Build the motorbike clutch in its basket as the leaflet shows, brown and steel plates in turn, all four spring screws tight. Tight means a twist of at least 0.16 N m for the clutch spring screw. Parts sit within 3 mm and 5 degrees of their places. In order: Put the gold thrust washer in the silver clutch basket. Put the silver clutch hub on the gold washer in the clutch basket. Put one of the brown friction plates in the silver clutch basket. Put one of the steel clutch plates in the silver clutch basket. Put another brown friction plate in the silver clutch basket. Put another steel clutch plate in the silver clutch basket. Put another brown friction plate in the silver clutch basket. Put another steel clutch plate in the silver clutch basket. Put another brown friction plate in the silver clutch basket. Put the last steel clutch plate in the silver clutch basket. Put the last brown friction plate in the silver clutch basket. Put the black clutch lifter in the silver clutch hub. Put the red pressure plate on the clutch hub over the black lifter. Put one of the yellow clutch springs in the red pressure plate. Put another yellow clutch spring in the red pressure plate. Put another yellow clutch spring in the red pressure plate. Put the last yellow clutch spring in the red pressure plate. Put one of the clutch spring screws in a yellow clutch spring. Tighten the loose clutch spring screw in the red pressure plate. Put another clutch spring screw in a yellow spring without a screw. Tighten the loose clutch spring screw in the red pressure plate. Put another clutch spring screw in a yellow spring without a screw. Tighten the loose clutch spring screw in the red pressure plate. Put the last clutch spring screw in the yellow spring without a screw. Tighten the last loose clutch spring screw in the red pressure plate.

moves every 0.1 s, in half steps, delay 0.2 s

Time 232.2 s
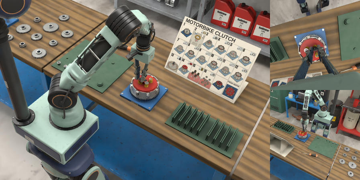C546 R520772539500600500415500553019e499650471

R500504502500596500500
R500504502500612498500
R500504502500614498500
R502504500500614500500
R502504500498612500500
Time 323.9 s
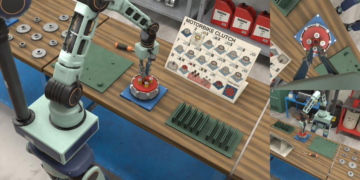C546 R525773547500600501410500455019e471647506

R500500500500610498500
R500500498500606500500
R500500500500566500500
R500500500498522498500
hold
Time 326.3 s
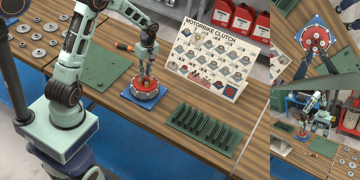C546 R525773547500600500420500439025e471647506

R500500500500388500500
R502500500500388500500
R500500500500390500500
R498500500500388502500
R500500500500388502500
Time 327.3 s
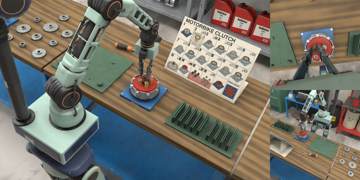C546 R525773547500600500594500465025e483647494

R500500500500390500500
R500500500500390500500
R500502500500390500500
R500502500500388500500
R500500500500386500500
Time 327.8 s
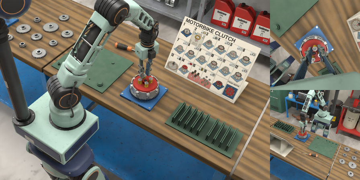C546 R525773547500600500576500565025e489648489

R500500500500388502500
R500500498500388502500
R502500500500390500500
R500500500500388500500e533518471
R500500500500388500500
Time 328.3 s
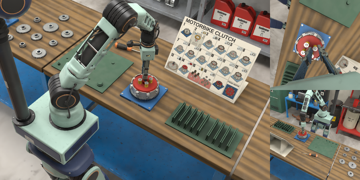C546 R525773547500600500480500598025e496650483

R500500500502398500500
R500500500502436500500
hold
hold
hold
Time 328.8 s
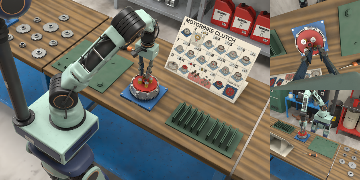C546 R525773547501600500415500552025e503654477

R498500500498504500476
R500500500498514500500
R500500500500552500500
R502500500500594500500
R500500500500612500500
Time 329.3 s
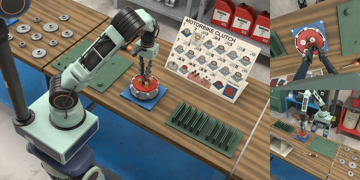C546 R525773547500600500420500560019e503654477

R500500500500614500500
R502500500500616500500
R502500500500612498500
R502500500498612498500
R502500500498614500500
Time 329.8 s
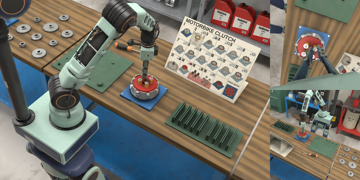C546 R525773547500600500513500599019e495650483

R502500498500614500500
R502500498500612498500
R500500498498614498500
R500500498498614500500
R500500498498614500500
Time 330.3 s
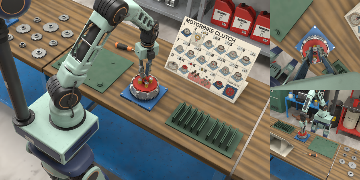C546 R525773547500600501593500536019e488648490

R500500498500614500500
R500500498500612500500
R500500498498612500500
R500500498498614500500
R500500498500616500500
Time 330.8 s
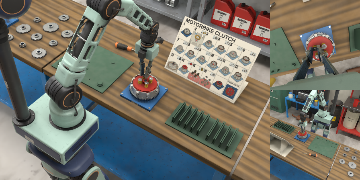C546 R525773547500600501575501434019e482646495

R500500498500612500500
R500500498498614500500
R500500500498612498500
R500500498500612498500e483500517
R500500498500614500500
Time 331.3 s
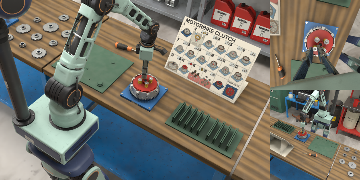C546 R525773547500600500477500403019e476647501

R500500500500614500500
R500500500498616500500
R500500500500612500500
R500500500500600498500
R500500500498586498500
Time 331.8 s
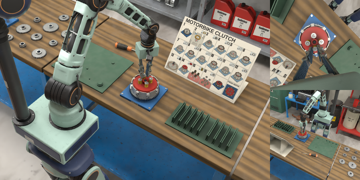C546 R525773547499600500403500476019e470647507

R500500500500570500500
R500500500500556500500
R500500500500542500500
R500500500500532500500
R500500500500522500500
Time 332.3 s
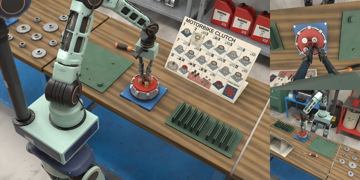C546 R525773547500600500409500542019e466649511

R500500500500516500500
R500500500500514500500
R500500500500512500500
R500500500500510500500
R500500500500508500500
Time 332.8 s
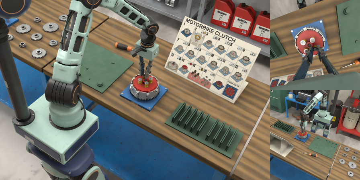C546 R525773547500600500418499558019e464649513

R500500500500508500500
R500500500500508498500
hold
R500498500500502500500
hold
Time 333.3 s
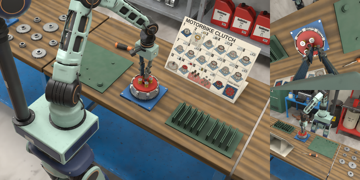C546 R525773547500600500422500563018e464650513

hold
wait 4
R500498500500506500500
R500498500500512500500
R500498500500516500500
R500498500500516500500
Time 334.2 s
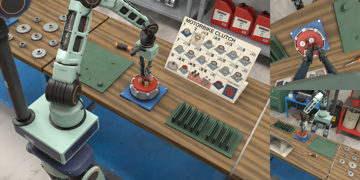C546 R525773547500600500425500566019e463650513

R500498500500512500500
R500498500500510500500
R500498500500510500500
R500498500500508500500
R500498500500508500500
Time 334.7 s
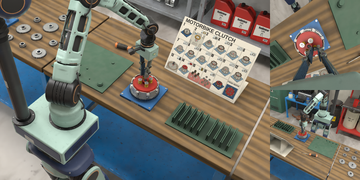C546 R525773547500600500432500574019e463650514

R500498500500508500500
hold
hold
R500498500500496500514
R500496500500486500506
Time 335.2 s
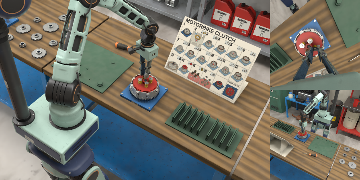C546 R525773547500600500436500577018e463650514

R500496498500454500500
R500498498500418500500
R500496500500402500500
R500496500500398500500
R500496500500398500500
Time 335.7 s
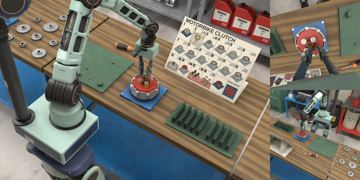C546 R525772547500600500406500533025e465648511

R500496500500400500500
R500494500500400500500
R500496500500400500500
R500496500500400502500
R500496500500408502500
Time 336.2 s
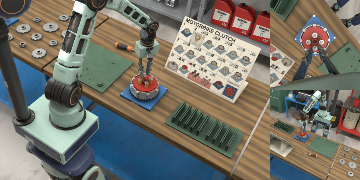C546 R525771547500600500414500449025e469647506

R500496500500444500500
hold
R500500500500498500500
hold
R500502500500500500491
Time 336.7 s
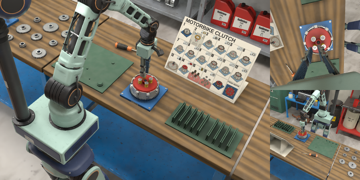C546 R525770547500600500453500412025e473646502

hold
R500504500
R500506500
R500506500
R500504500
